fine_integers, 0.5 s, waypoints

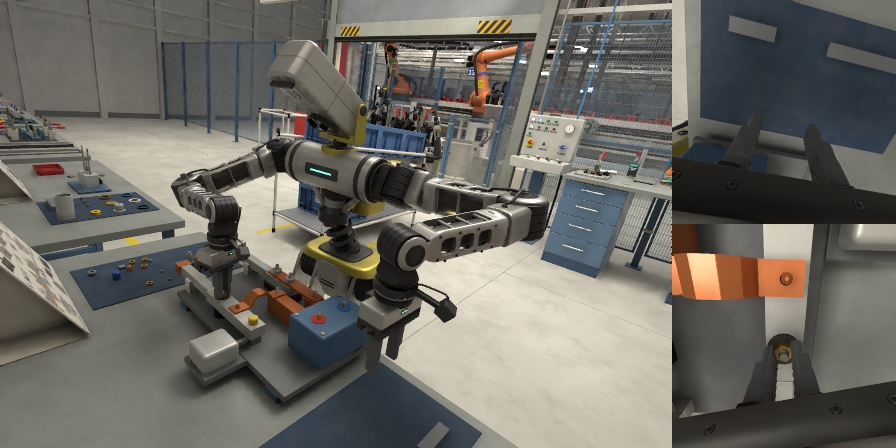R 396 -39 99, 0 0 -100, 99 16 0, 16. L 389 413 167, 0 0 -100, 100 -9 0, 45. Base. Camera 865 646 588, -75 -57 -34, -63 77 10
39570,-3871,9868,20319,23946,26,1600,38915,41332,16742,-23216,-21154,48,4549,0,0,0

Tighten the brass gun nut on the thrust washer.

39571,-3870,9876,20106,24121,28,3100,38914,41334,16735,-23224,-21160,65,4549,4,2,0
